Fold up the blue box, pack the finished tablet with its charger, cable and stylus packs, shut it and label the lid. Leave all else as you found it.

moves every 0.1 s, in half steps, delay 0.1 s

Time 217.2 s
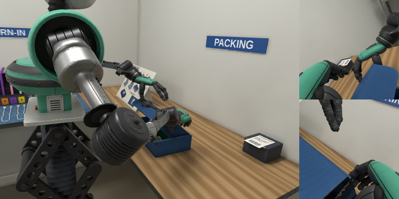C518 R535597467505588548561459568046t515516625i521577625m504578625r487579621l473580610e488549350 L510574487530592474413538533096t515508623i521396625m504394625r488393621l472397603e411538565

hold
hold
hold
L496504499
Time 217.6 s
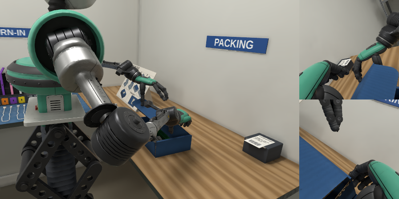C518 R535597467505588548561459568046t515516625i521577625m504578625r487579621l473580610e488549350 L510574487530592474413538533096t515512623i521396625m504394625r488393621l472397603e411538565

R503498500499498499500t501499500i500497500m500503500r500502500l500503500 L493508499
R523480494494488497500t501492500i500504500m500508500r500508500l500508500e530464498
R547460487490478496500t502485499i500513500m500513500r500513500l500512498e557428500
R552456496489472494500t502480499i500520500m500516500r500515500l500513496
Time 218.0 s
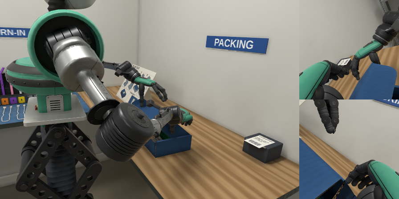C518 R538594466503589546556460573055t516511625i521579625m504583625r487584621l473587610e490547350 L509575487530592474413538533096t515512623i521396625m504394625r488393621l472397603e410538565

R541470513486470494500t500482499i500521500m500517500r500517500l499513495
R531480528486468494500t499486499m500516500r500515500l499511495
R526484534484466493500i500507499l499508496 Lt499500500
R524486535486466492500i500504499l500504498
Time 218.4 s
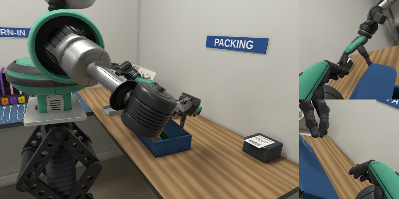C518 R546589469498593537537466587096t516489623i521603625m504604626r487604622l472602604e502536355 L509575487530592474413538533096t516512623i521396625m504394625r488393621l472397603e410538565

R521486535487466493500
R519498541487466493500
R516510549486468492500
R510520555484468493500
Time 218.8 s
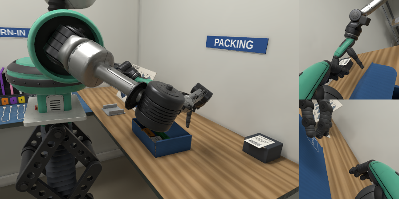C518 R550588477495596527513474596096t516488623i521605625m504607625r487606622l472605602e509538367 L509575487530592474413538533096t515513623i521396625m504394625r488393621l472397603e410538565

R509522557484468493500
R507522555486466492500
R507522555486466492500
R502530561486468492500
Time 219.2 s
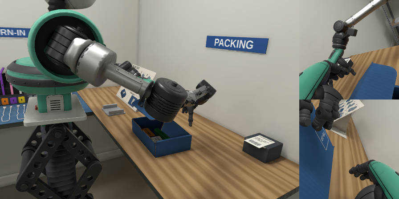C518 R552593488495599515488484598096t516488623i521605625m504607625r487606622l472605602e514540386 L509575487530592474413538533096t515512623i521396625m504394625r488393621l472397603e410538565

R492544568486468492500
R482564564487472493500e488500612
R475578554490480496500e478508599 L500502500
R475568531494490497500e479514558 L499518499
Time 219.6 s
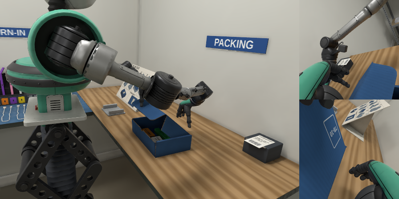C518 R550604501497600505466495594096t516488623i521605625m504607625r487606622l472605602e513540410 L509575487530592474413538533096t515512623i521396625m504394625r488393621l472397603e410538565

R472546509e487518510 L497540497
R483520494 L497552497
R491506494501500499500 L501554499
L506550503t499499500
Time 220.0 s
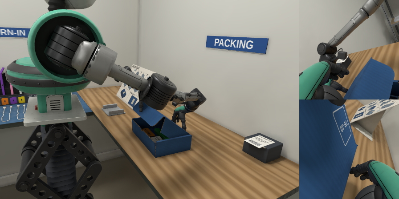C518 R545612503498600503464496593096t516488623i521605625m504607625r487606622l472605602e510542416 L508583487530592474413538533096t515513623i521396625m504394625r488393621l472397603e410541564

L509548506
L509548506t498497501
L507548504
L503546503t496496501
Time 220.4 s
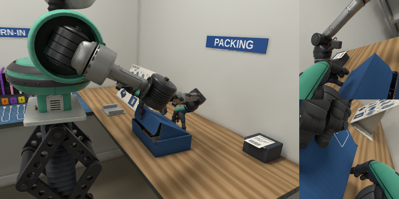C518 R545612503498600503463496593096t516488623i521605625m504607625r487606622l472605602e510543415 L510592488530592474413537533096t518515622i521396625m504394625r488393621l472397603e410545562

L497544500t495495501
L496534501507498507500t494494501
L496522504517494520500
R507476496 L497510500521488527500t494495501
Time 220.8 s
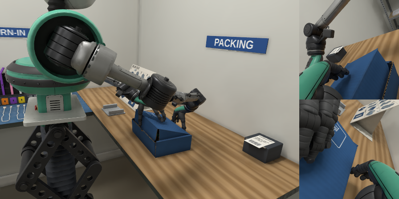C518 R545612503498600503463496593096t516488623i521605625m504607625r487606622l472605602e510543415 L508600488526594477411533533096t517512623i521396625m504394625r488393621l472397603e409548560

R516440490 L496506493521484527500e542506489
R521418487 L494506489520480528500t494497501
R520416483 L493510487519478530500
R515428467 L494516486516476530500t502502500
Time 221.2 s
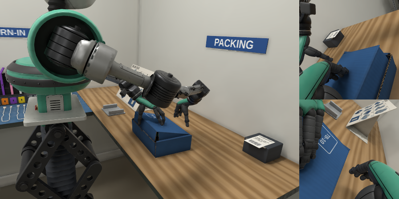C518 R548600501498600503464496593096t516488623i521605625m504607625r487606622l472605602e513539412 L507602487510599493404511524096t511509624i521394624m504392625r488393621l472397603e417549557

R513440445 L497522486514474528500t504503500
R508452429 L497520489510480521500m499503501
R507454425e510480422 Lm499504501
R503468446 Lt501501500m499505502
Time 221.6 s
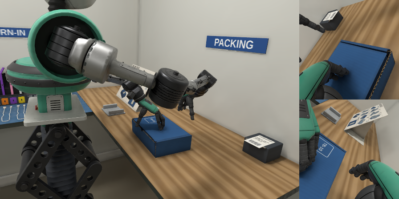C518 R551587489499600504464496593096t516488623i521605625m504607625r487606622l472605602e516535399 L506605484495600501401495510096t514511623i521396625m504391624r488393621l472397603e426554551

R500486477
Lm500506502
hold
R500500500 Lm500507501
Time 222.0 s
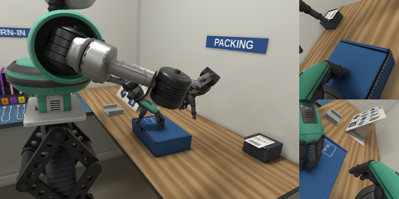C518 R551585484498600503464496593096t516488623i521605625m504607625r487606622l472605602e517533392 L506605484495600501401495510096t515512623i521396625m504391625r488393621l472397603e427554550

hold
R503500497501504499500t499503501i500498501m500497500r500497500l500498501 L497490503
R511500497506516497500 L492452511500498503500
R520500494508530497500t500505501i500496501m500496500r500497500l500498501 L486422528500496500500i500501500m500501500r500503500l500501500
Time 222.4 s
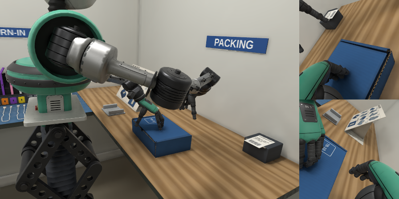C518 R551585484499600504465496594096t515489623i521603625m504605625r487604622l472603603e517533392 L505603485494600501401494510096t515512623i521396625m504397626r488393621l472397603e427554551

R523500491511536497500t500503501m500501500r500497500l500498501 L475436562500492500500t500493502i500504501
R523502491513536496500t500505502i500497501m500498500r500494500l500495503 L465466592501488499500t500497501i500502500m500501499r500504500l500501501e432452554
R521502493511536494500t500503500i500498500m500497500r500497500l500501500 L461486608500484497500t500499500i500497499m500499499r500503500e415446554
R521502493511536494500t500504500i500497500m500492500r500495500l500498501 L461492610500484497500t500492502i501500500m500503500r500505500l499501500
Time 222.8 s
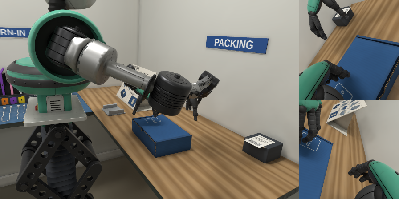C518 R557585483503599512490489599092t515494625i521600626m504603625r487599622l472600605e516534384 L500592499495600501400495503092t515508624i521403627m504398625r488397621l473400605e419547559

R523504491513536496500i500498499m500495500r500495500l500496502 L461496610499484499500t500497500i500496499m500503500
R525502491513536496500t500503499i500495499m500495500 L459496609500484497500t500495500i500498499m500505500r500505500l500501500
R525502491513534496500t500503500i500497500m500495500r500495500l500495502 L459496609500484497500t500499499m500504500l500501501
R524500493511534494500t500504500i500496500r500495500l500496502 L459496606500484497500t500497499i500501499m500505500r500505500l500504502
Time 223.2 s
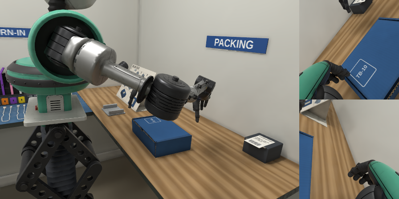C518 R562585481510598518515480597081t515499624i521594625m504596625r487594622l472596607e514535377 L492592522498600500400498491086t515503625i521401626m504402625r488402621l472401605e400535567

R524500490511536494500t500505500i500495500m500495500r500495500 L461496608501484499500t500497500i500503499m500504500
R523502491513536496500t500508500i500492500m500495500r500495500l500495501 L462494609501484499500t500495500i500503500m500505500r500505500l500501501
R523504491511536497500t500504500i500496500m500495500r500495500l500495501e491510489 L462494609500484497500i500505500m500504500l500502501
R523502494510536496500t500504500i500496500m500495500r500495500l500496500 L465494595500486497500i500505500
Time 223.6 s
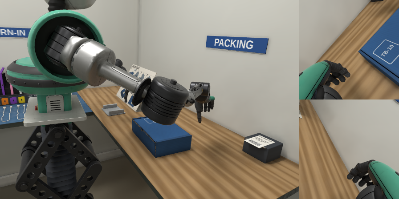C518 R567586480519596523538471588068t515505625i521587626m504589625r487587622l473588609e512536373 L484591544499600500402499480078t515499624i521404625m504407625r488408621l472404607e385520568

R525502494511536494500t500504500i500496500m500495500r500495500 L479496555
R525502494513536496500t500508500i500496500m500495500r500495500l499498499 L493498518r500499500
R525502494513536496500t500504500i500495500m500495500r500495500l499497498 L500500500i500501500r500500501
R524502493511536494500t500506500i500495500m500495500r500495500l499495498
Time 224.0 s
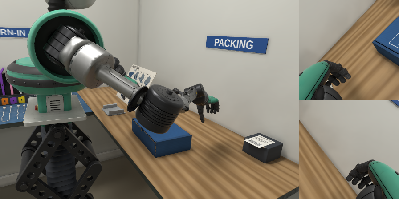C518 R572586479527593525558463573057t515511625i521583626m504583625r487581622l473582611e509541372 L480590554500600500403500475073t515497624i521409625m504409625r488409621l472407608e379512567

R524502493511536494500i500495500m500495500r500495500l499499499
R524502493511536494500t500507500i500495500m500495500r500495500l500495500
R523502494511536494500t500504500i500495500m500495500r500495500l500495500
R520502494510532496500t500504500i500495500m500495500r500496500l500495500
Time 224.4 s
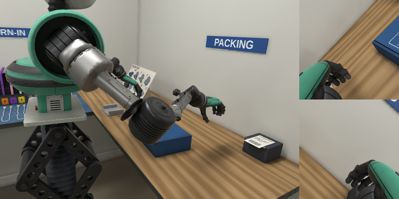C518 R578586477537590525573456553044t515517625i521577626m504577625r487575622l473577609e505550375 L480590554500600500403500475073t515497624i521409625m504409625r488409622l472407608e379512567

R513502496506520497500t500504500i500495500m500495500
Rt500503500i500498500m500499500
Rt499500500i500499500m500499500
Rt500503500i500498500m500499500
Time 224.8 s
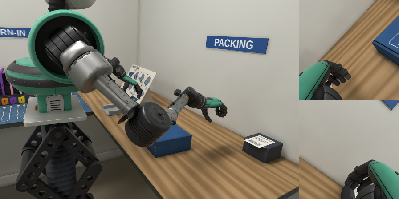C518 R580587476541588523578453542036t515521625i521572626m504573626r487572622l472574609e502555379 L480590554500600500403500475073t515497624i521409625m504409625r488409622l472407608e379512567

Rt500501500i500499500 B501498500
B504490500
B509476500
B515462500
B519452500
